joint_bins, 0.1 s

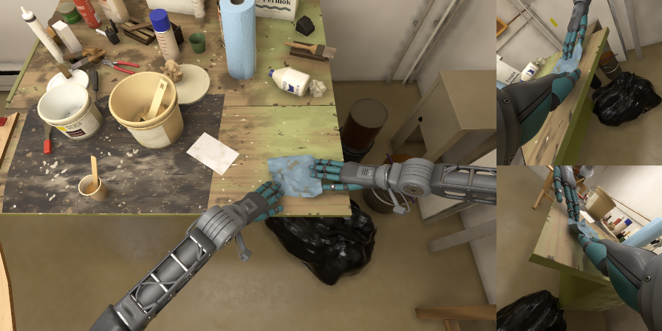R joints 87 33 -119 94 84 -11 -7, 542 -12 768, 16 15 -98, 34 92 20, 29, tips 56 104 74, 27 143 97, 4 153 102, -17 145 97. L joints 5 65 -27 124 53 -48 -3, 445 245 781, 11 4 -99, -71 70 -5, 31, tips 56 -104 74, 27 -144 96, 4 -156 99, -19 -143 100. Torso joints 357. Base. Camera 193 232 1587, 46 4 -89, 1 -100 -4

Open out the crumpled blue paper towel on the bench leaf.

128 128 128 128 127 128 129 38 128 128 128 128 128 128 128 128 128 128 128 128 123 134 130 130 129 132 129 41 128 128 128 128 128 128 128 128 128 128 128 128 128 128 128 128
